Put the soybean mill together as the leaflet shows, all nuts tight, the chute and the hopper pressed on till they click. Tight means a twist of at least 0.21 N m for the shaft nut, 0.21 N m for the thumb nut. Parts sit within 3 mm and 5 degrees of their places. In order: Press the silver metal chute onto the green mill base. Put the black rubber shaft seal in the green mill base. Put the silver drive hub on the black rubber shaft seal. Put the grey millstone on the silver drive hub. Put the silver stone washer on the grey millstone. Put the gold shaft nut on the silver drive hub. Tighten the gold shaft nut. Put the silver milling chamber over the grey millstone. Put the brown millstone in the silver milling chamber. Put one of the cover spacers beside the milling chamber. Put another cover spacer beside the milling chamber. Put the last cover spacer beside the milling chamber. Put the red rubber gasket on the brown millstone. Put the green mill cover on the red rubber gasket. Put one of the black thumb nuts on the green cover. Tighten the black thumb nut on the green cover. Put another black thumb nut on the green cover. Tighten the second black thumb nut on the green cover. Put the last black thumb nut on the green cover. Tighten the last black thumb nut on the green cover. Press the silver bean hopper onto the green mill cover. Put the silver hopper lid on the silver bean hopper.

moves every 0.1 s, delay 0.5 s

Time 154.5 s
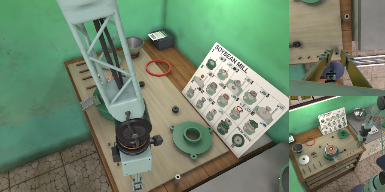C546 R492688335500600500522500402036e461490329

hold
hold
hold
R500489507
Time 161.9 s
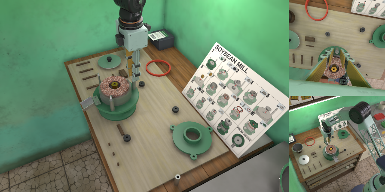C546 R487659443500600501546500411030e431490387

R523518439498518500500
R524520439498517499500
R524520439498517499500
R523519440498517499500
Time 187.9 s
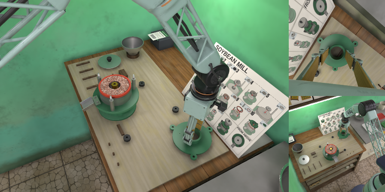C546 R550693387500600500441500419073e478519358

R455458526
R455460526
R455461527
R454462527
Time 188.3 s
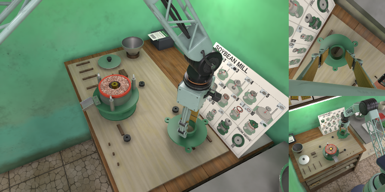C546 R542682391501600500441501420073e471511359

R453465528
R450469529
R446474531
R444482532
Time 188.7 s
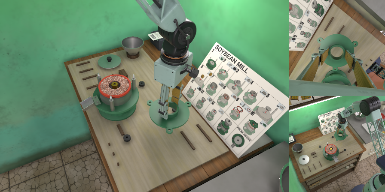C546 R522666402502600500441501420073e454495363

R444489533
R448495531
R452498528
R459500524
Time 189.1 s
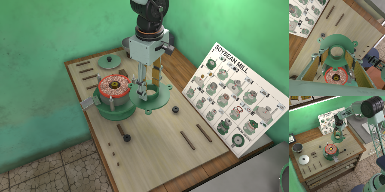C546 R502652413502600499441501420073e437482366

R467502519
R480504512
R490505506501500502500
R496504503
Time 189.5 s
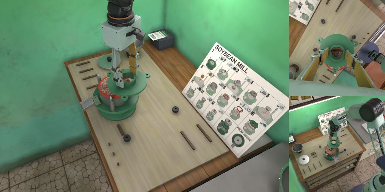C546 R479649426502600499441500420073e422476372

R499501501
hold
hold
hold
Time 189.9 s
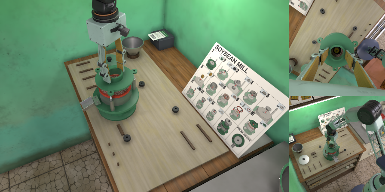C546 R467650433501600499441500419073e415475377

R500500500
R501502501
R501504501
R500504500
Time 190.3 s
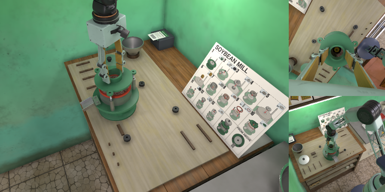C546 R467651434500600500441500419073e416476377

R499504500
R499504500
R500505500
R500505500
R500504500
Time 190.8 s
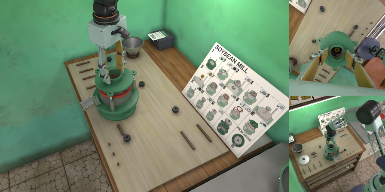C546 R467652434500600500441500419073e417477378

R499504500
R499504499
R500504500
R500504500
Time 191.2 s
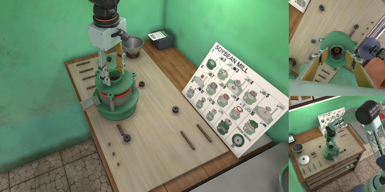C546 R467655434500600500441500420073e418478379

R500504500
R500504500
R500504500
R500503500
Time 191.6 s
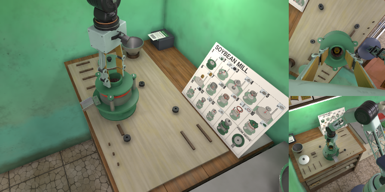C546 R467657434500600500441500420073e419479381

R500498500
hold
hold
hold
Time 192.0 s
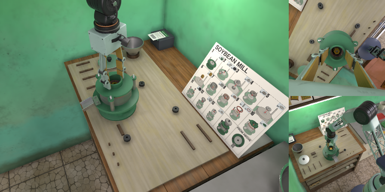C546 R467660434500600500441500419073e420480382

hold
hold
R500500500500500500514
R500500500500500500513
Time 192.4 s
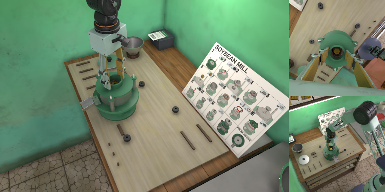C546 R467660434500600500441500419073e420480382

hold
hold
hold
hold
R502487500500499500500
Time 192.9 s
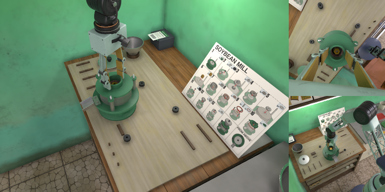C546 R467660434500600500441500420077e420480382

R507476499500495500500
R522477496500484500500
R539489494500472500468
R549499494499466501500
R549502493500465500464
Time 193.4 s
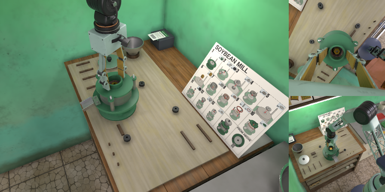C546 R467660434500600500441500419086e420480382

R547506495500465499500
R546510494500466499500
R544516495500467499500
R544524495500468498500
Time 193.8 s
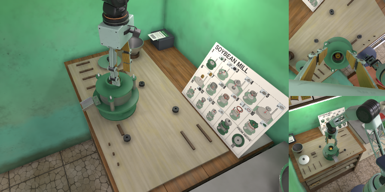C546 R478652432500600500466500406084e421478377

R542531494500469498500
R538536493500471498500
R538538493501472498500
R538539495501473498500
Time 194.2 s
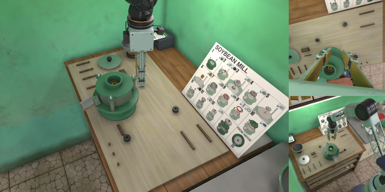C546 R498654430498600500516500401050e433485376

R537536496501474498500
R534534497501475498500
R530528497501478497500
R525524496501482497500
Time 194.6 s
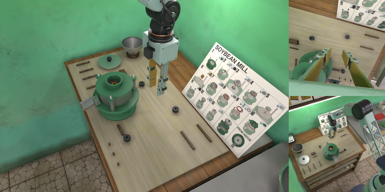C546 R515667427498600499558500418050e447497379

R517516497501488497500
R511511499500493498500
R505505500500496498500
hold
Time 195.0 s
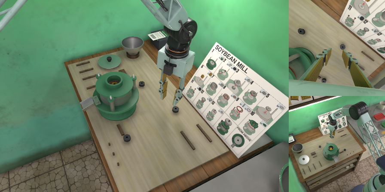C546 R530682426498600499584502446050e461512380

hold
hold
R500512501
R500522501500501500500
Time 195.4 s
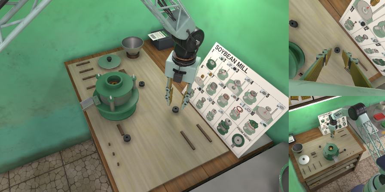C546 R536688425499600499592501460050e467519381

R500524501
R499515500
R499506499
hold
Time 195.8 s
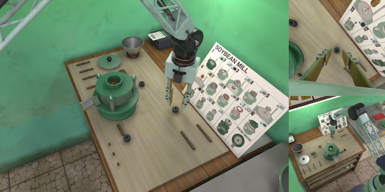C546 R537688425500600500592500461050e467519381

R500500500
R500499500500500500465
hold
R500500500
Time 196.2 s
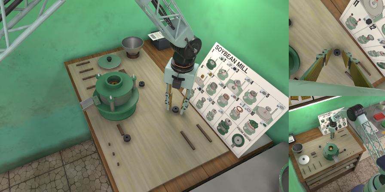C546 R536697425500600500592500460050e469525383

hold
hold
hold
hold
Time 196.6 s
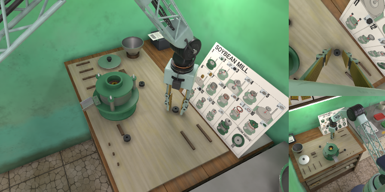C546 R536697425500600500592500460050e469525383

hold
R494487499500495500500
R486474498500489500500
R474465495500480500500
R465466494500472500500
R460467492499468501500
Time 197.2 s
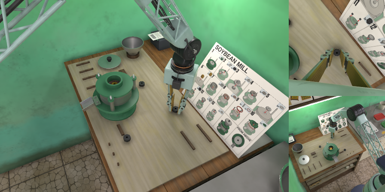C546 R536697425500600500592500460028e469525383

R459465492499467502500
R459467491498467503500
R457468491498467503500
R456468492498467502500
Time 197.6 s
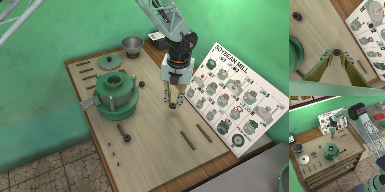C546 R531688424501600500597499475028e464516381

R457468492498466502500
R457469492498466502500
R457471491499466503500
R457475490499465503500
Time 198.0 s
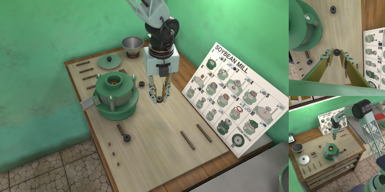C546 R514674421502600501597498523028e450498376

R457481490498465503500
R457487492498466502500
R459492492499468502500
R466497492499472502500
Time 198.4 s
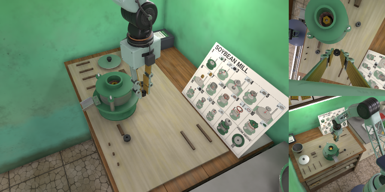C546 R496661417503600501575498566028e435484372

R473502492499478502500
R484506496499486502500
R492508498499493502500
R497506500
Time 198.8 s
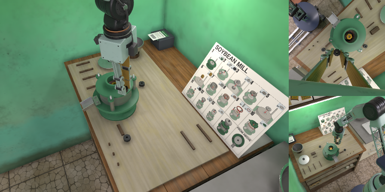C546 R478652414502600501533499594028e421473367

hold
hold
hold
R500501500
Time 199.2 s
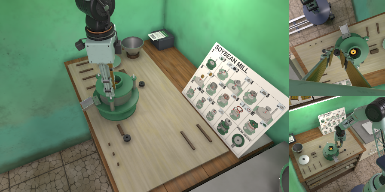C546 R466652411502600500501500600028e416470365

R501502500
R503505500
R502506500
R501506500
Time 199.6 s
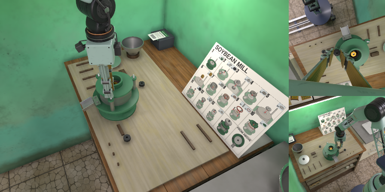C546 R465653411500600500499500600028e417471366

R500505500
R500506500
R500506500
R500506500
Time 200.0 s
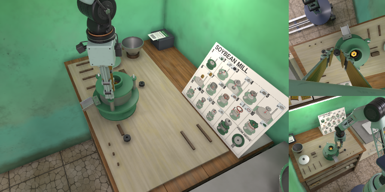C546 R466655411500600500499500600028e417471367

R500506500
R500505501
R500500500
hold
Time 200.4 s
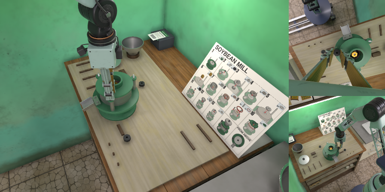C546 R466657411500600500499500600028e419473368

hold
hold
hold
hold
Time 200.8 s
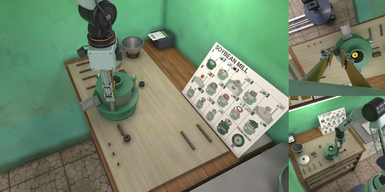C546 R466659411500600500499500600028e420474369

R500500500500517500500
R500500500500534500500
R500500500500541500500
R500500500500541500500
R500500500500541500500
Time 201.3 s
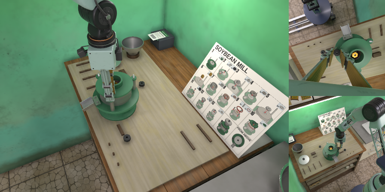C546 R466659411500600500499500600028e420473369

R500500500500541500500
R500500500500541500500
R500500500500541500500
R500500500500541500500
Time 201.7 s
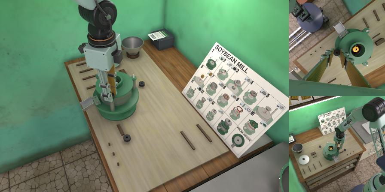C546 R466659411500600500537500593028e420473369

R500500500500541500500
R500500500500541500500
R500500500500541500500
R500500500500541500500
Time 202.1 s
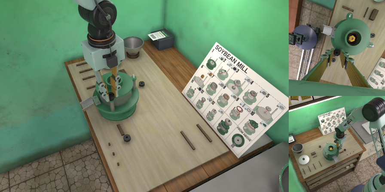C546 R466659410500600500584500555028e420474369

R500500500500541500500
R499500500500541500500
R499500500500541500500
R499500500500541500500
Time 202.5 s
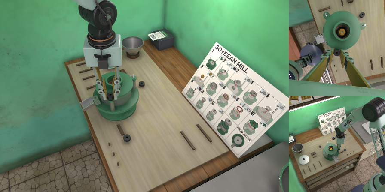C546 R465659410500600500600500497028e420474369

R500500500500541500500
R500500500500541500500
R500500500500542500500
R500500500500541500500
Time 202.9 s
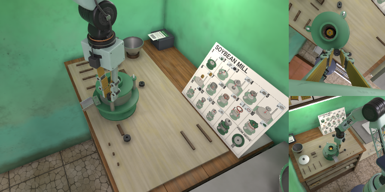C546 R465659410500600500580500440028e420474369

R500500500500541500500
R500500500500541500500
R499500500500542500500
R500500500500541500500
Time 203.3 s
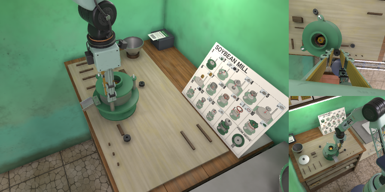C546 R465659411500600500532500405028e420474369

R500500500500541500500
R500500500500541500500
R500500500500541500500
R500500500500541500500
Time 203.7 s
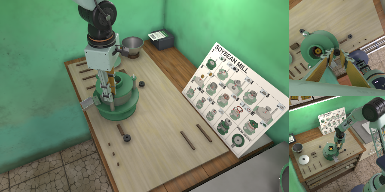C546 R465659411500600500472500404028e420473369

R500500500500541500500
R500500500500542500500
R501500500500542500500
R501500500500541500500
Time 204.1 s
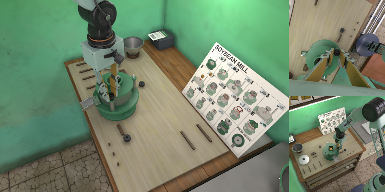C546 R465659411500600500422500438028e420474369

R501500500500541500500
R501500500500540500515
R501500500500527500511
R501500500500512500500
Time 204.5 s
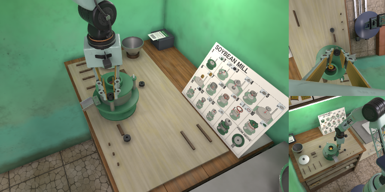C546 R465659411500600500400500494028e420474369

R500500500
hold
hold
hold
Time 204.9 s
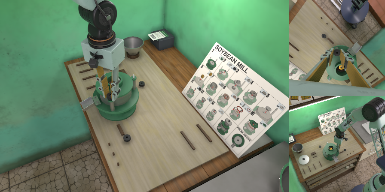C546 R466659411500600500414500552029e420474369

hold
R500500500500483500500
R500500500500466500500
R500500500500459500500
R500500500500459500500
